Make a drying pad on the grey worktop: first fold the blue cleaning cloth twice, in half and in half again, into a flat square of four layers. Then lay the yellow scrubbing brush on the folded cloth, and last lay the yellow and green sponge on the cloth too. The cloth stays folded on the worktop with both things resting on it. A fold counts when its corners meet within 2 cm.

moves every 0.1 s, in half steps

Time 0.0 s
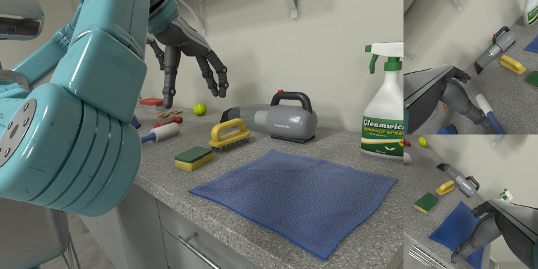C517 R497518374500600500577500564096t515488623i521606624m504606625e473517304 L459507461500600500423500436096t515512623i521394624m504394625e390479495

hold
R500502500 L500498500
Re500500500 L500490498e498490498
L498482498e495480495
Re496498499 L498474498e491474495
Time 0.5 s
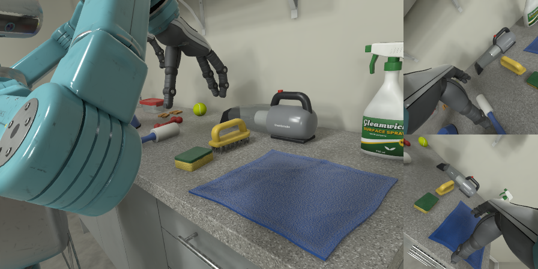C517 R497518374500600500577500564096t515488623i521606624m504606625e473517304 L459504461500600500423500436096t515512623i521394624m504394625e389476495

R500504500e496500499 L498470500e491470493
Re494498499 L500464500e492464491
Re492498499 L500462500e492460491
R500500500e490498500 L500460500e490458492
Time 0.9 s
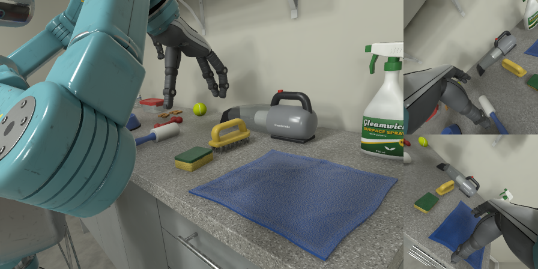C517 R497519374500600500577500564096t515488623i521606624m504606625e472517303 L459497461500600500423500436096t515512623i521394624m504394625e388469493

Re490498500 L500462500e490460492
R500500502e490498500 L502466502e493464493
R500500500e490496500 L502470502e495468493
Re490496500 L500474500e495472495
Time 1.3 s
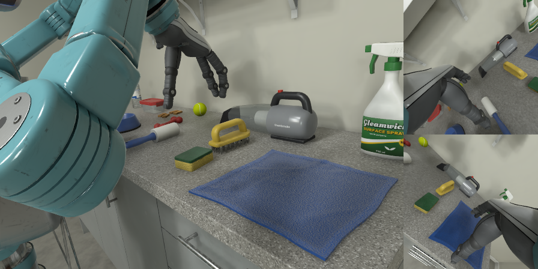C517 R497519374500600500577500564096t515488623i521606624m504606625e470516303 L459489461500600500423500436096t515512623i521394624m504394625e386461491

R500498500e492498499 L500480500e495480497
L502488502e498488498
hold
hold
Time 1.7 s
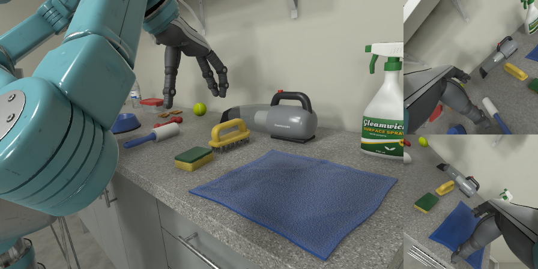C517 R497519374500600500577500564096t515488623i521606624m504606625e468516303 L459487461500600500423500436096t515512623i521394624m504394625e386458491

hold
hold
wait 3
R500502502
R503504508502500502500
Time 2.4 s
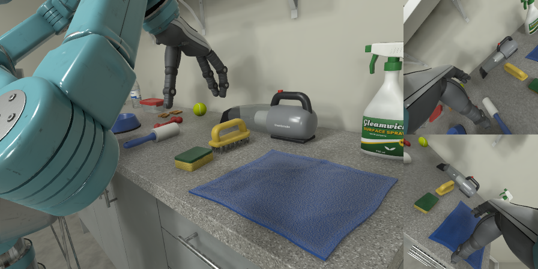C517 R497519375500600500577500564096t515488623i521606624m504606625e469516303 L459487461500600500423500436096t515512623i521394624m504394625e386458491

R506506513505498505500e506504509
R507506519505498505500e508508511
R508510525507496507500e508508513
R511512531507496507500e511506514
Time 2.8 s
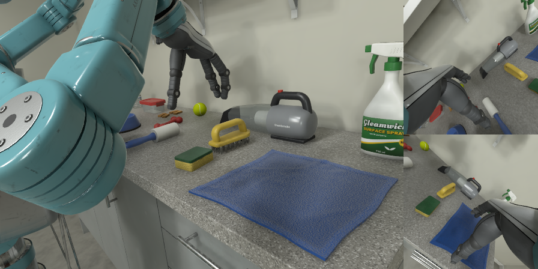C517 R499520379496600504576501566096t515488623i521606624m504606625e470517305 L459487461500600500423500436096t515512623i521394624m504394625e386458491

R514514534508496509500e513508518
R517516540510498508500e514506520
R516520546510496510500e516508522
R517522550510496510500e519504527
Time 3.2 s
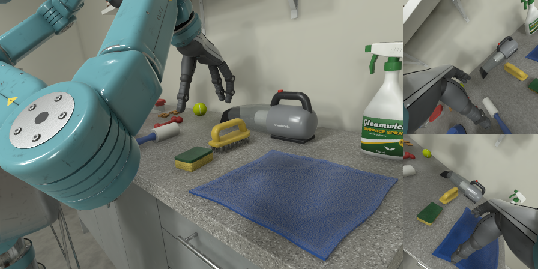C517 R502524387489599509574502568096t515488623i521606624m504606625e473518309 L459487461500600500423500436096t515512623i521394624m504394625e386458491

R517522554510496510500e519504527
R518524556510496508500e520500531
R516526560508496509500e519502529
R517528562506496509500e522496533
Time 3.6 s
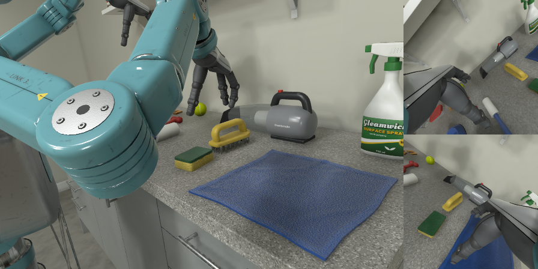C517 R505529399481597514571504570096t515488623i521606624m504606625e477518316 L459487461500600500423500436096t515512623i521394624m504394625e386458491

R519530562505496507500e522492533
R520532559503496506500e522490531
R520534555e520486531
R519534553500498502500e520482531
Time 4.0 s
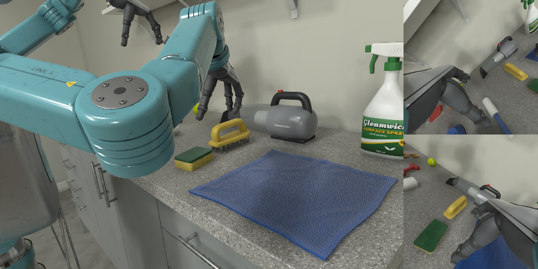C517 R509535412476596515569506572096t515488623i521606624m504606625e482516323 L459487461500600500423500436096t515512623i521394624m504394625e386458491

R523534549498500500500e520478531
R526534544498500498500e520476531
R529534538497502494500e517474529
R532532531495502493500e515470526
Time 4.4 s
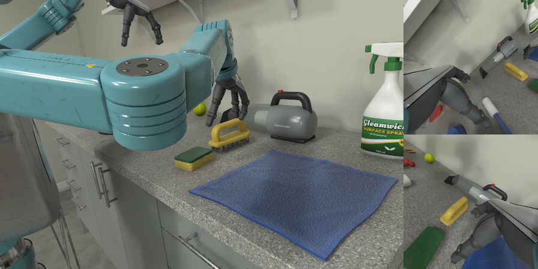C517 R514543422477596513569507572096t515488623i521606624m504606625e486511330 L459487461500600500423500436096t515512623i521394624m504394625e386458491

R534528522492502491500e512470524
R537526516492504491500e512466524
R542524509492504489500e509468519
R543518503494504487500e507472515
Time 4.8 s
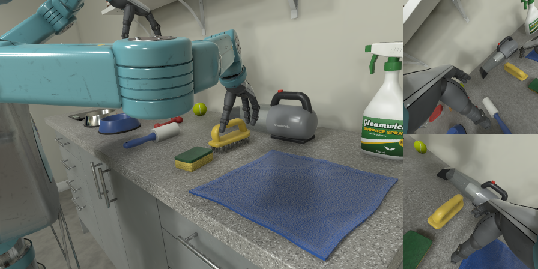C517 R522548425483598508571506570096t515488623i521606624m504606625e488504335 L459487461500600500423500436096t515512623i521394624m504394625e386458491

R542514497494504487500e507470515
R543510493494506487500e504472511
R543506491494506489500e504472511
R539502489494504489500e504474511
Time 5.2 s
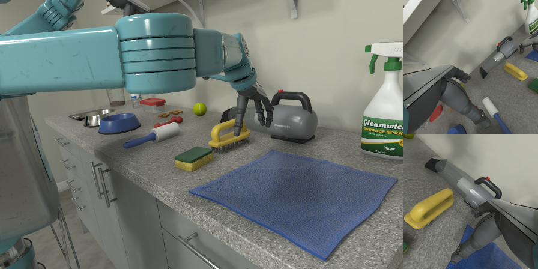C517 R532551424492600504574503567096t515488623i521606624m504606625e489498338 L459487461500600500423500436096t515512623i521394624m504394625e386458491

R534500488494504489500e501476506
R529498489494504491500e501480508
R523498490497502492500e501488504
R517500493497502494500e501490504
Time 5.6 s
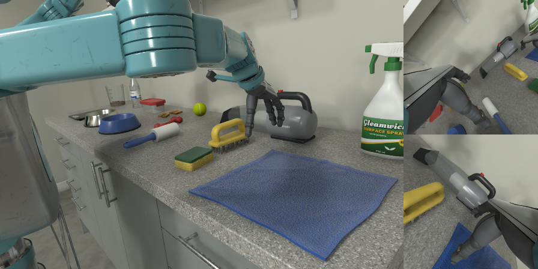C517 R538550422499600501576500565096t515488623i521606624m504606625e490494339 L459487461500600500423500436096t515512623i521394624m504394625e386458491

R511500494e500494502
hold
hold
hold
hold
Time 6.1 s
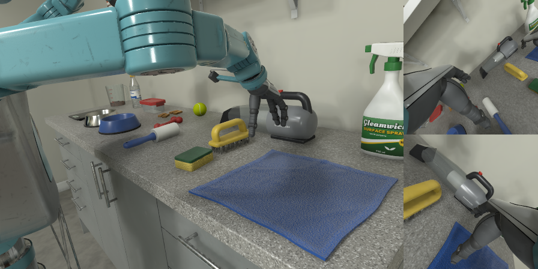C517 R540550421500600500576500565096t515488623i521606624m504606625e490494340 L459487461500600500423500436096t515512623i521394624m504394625e386458491

R500504502t500505501i500495501m500495500
R500508502t500510501i500490501m500489500
R503510504t500511501i500488501m500488500
R503510504t500513500i500488500m500488500
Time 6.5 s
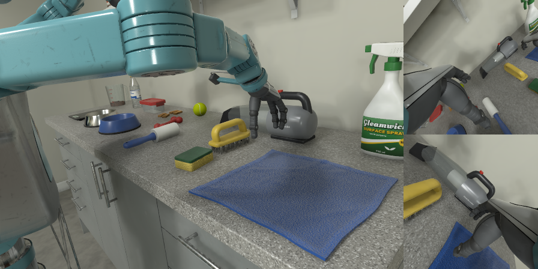C517 R540552421500600500576500565081t515499624i521594626m504595625e490494340 L459487461500600500423500436096t515512623i521394624m504394625e386458491

R503510504t500512500i500489500m500488500
R502510502t500512500i500489500m500488500
R502510502t500513500i500489500m500488500
R502510502t500511500i500489500m500488500
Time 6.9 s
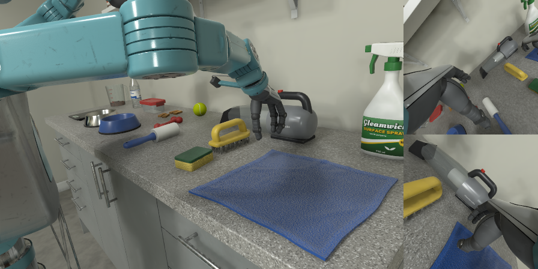C517 R540554422500600500576500565050t515514625i521579626m504580625e490495341 L459487461500600500423500436096t515512623i521394624m504394625e386458491

R502510502t500510500i500488500m500488500
R502508502t500508500i500494500m500495500
R502508502t500502500i500495500m500496500
R503510504t500503500i500498500
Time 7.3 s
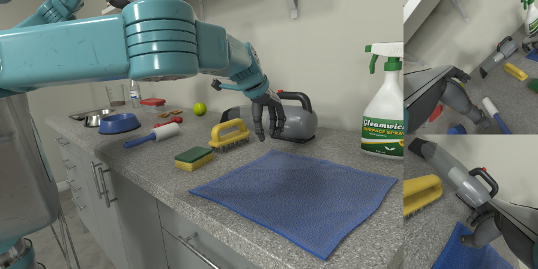C517 R541556422500600500576500565034t515522625i521570626m504571625e490496342 L459487461500600500423500436096t515512623i521394624m504394625e386458491

R503510504t500503499i500495499m500497499
R502510502t500502500i500499500m500499500
R502510502i500501500
R502510502
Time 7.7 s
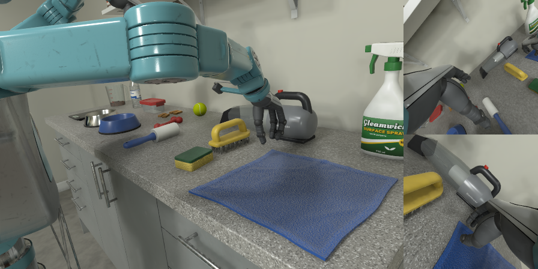C517 R541558423500600500576500565030t515524624i521569625m504569625e490497343 L459487461500600500423500436096t515512623i521394624m504394625e386458491

R503510504
R503510504
R502508502
R502508502
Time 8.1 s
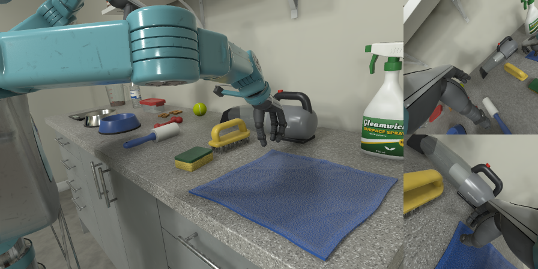C517 R542560423500600500576500565031t515524624i521569625m504570625e490498344 L459487461500600500423500436096t515512623i521394624m504394625e386458491

R502510502
R502510502
R502510502
R503510504
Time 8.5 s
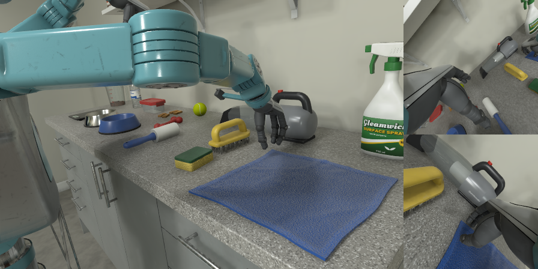C517 R542562424500600500576500565031t515524624i521569625m504570625e491499345 L459487461500600500423500436096t515512623i521394624m504394625e386458491

R503512504
R503516504
R502518502
R500520502
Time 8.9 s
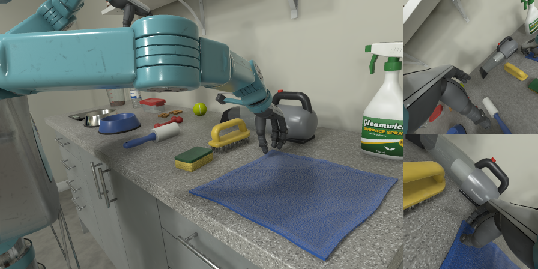C517 R543566424500600500576500565031t515524624i521569625m504570625e491500346 L459487461500600500423500436096t515512623i521394624m504394625e386458491

R500522500
R500524500
R500516500
hold
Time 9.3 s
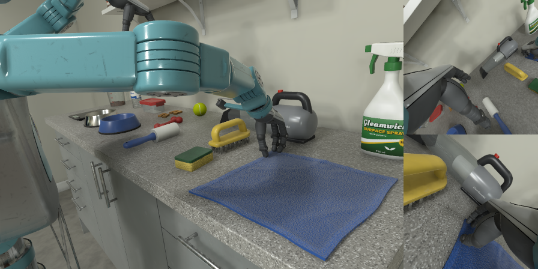C517 R543569424500600500576500565030t515524624i521569625m504569625e491502347 L459487461500600500423500436096t515512623i521394624m504394625e386458491

hold
R502508502t500503500i500497500m500498500
Rt500505500i500495500m500496500
R503508504t500506500m500496500
R504508501t500506500i500495500m500496501
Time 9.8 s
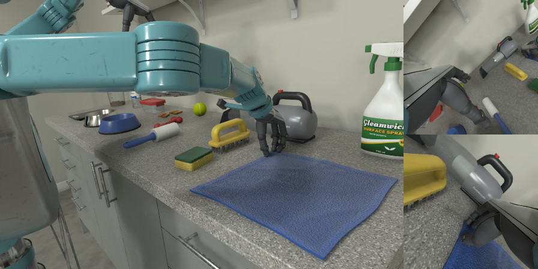C517 R543568425500600500576500565023t515527625i521565625m504565625e491502348 L459487461500600500423500436096t515512623i521394624m504394625e386458491

R504508501t500506500i500495500m500496501
R502508502t500505500i500495500m500496500
R502508502t500506500i500495500m500495500
R504508501t501506500i500495500m500495500
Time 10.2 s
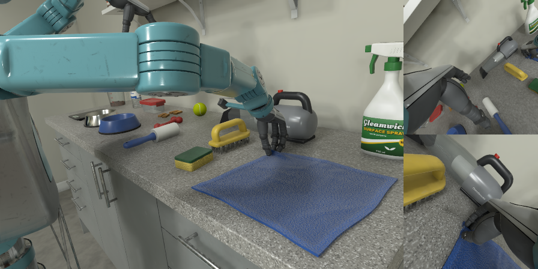C517 R544568426500600500576500565013t514532625i521559625m504560625e491502349 L459487461500600500423500436096t515512623i521394624m504394625e386458491

R504508501t501507499i500495500m500495500
R502508502t500507499i500494500m500495500
R502508502t500506499i500494499m500495500
R504508501t500502499i500493499m500495500
